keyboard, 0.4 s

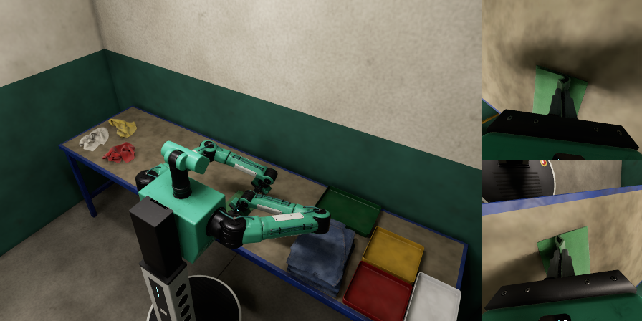R -41 1394 1240, -38 89 26, -73 -46 51, 4. L 80 1396 1416, -38 89 27, 73 46 -50, 4. Base. Camera 1470, 0 63 78, 100 0 0

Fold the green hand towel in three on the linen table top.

R> a23 r31 w15 k3 l5 x3 L> a23 r31 w16 k3 l5 x4
